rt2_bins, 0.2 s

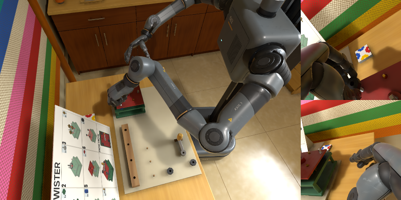R 526 -115 116, -9 80 -60, 100 9 -3, 96, tips 17 -13 122, 29 106 123, 6 107 125, -18 107 121. L 612 162 136, 0 0 -100, -94 -34 0, 18, tips 17 -28 123, 25 -65 124, 6 -61 124, -14 -42 56. Base. Camera 508 615 827, -4 -55 -84, -100 4 2

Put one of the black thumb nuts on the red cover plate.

0 128 128 128 128 128 128 0 128 128 128 128 128 128 128 128 128 128 128 128 127 128 126 127 127 128 245 128 128 128 128 128 128 128 128 128 128 128 128 128 128 128
